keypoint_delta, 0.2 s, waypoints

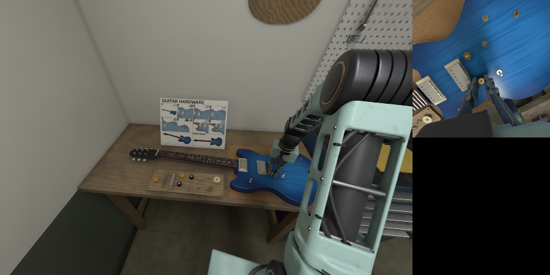R 332 614 426, -1 100 0, 92 0 -40, 16. Base. Head 15 42. Camera 687, 0 67 74, 100 0 0

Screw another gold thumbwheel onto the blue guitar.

R499501500505501498495501502 B500500500
